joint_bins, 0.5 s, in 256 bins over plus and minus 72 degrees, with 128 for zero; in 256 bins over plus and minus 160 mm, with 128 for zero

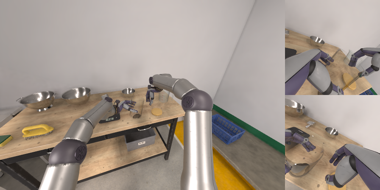R joints 8 22 74 -14 47 9, 581 -420 146, -2 19 -98, 97 -23 -7, 39, tips 16 24 137, 25 79 138, 6 79 138, -14 80 134. L joints -34 66 43 47 33 3, 605 -301 120, -29 -86 -42, -95 31 1, 91, tips 16 0 137, 28 -109 139, 5 -107 138, -17 -104 134. Camera 48 -46 571, 75 -44 -49, -50 -86 0

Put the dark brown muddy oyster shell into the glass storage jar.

145 133 128 142 116 79 95 128 128 128 128 128 128 128 128 128 128 128 128 127 143 116 153 126 114 185 129 128 128 128 128 127 128 128 128 128 128 128
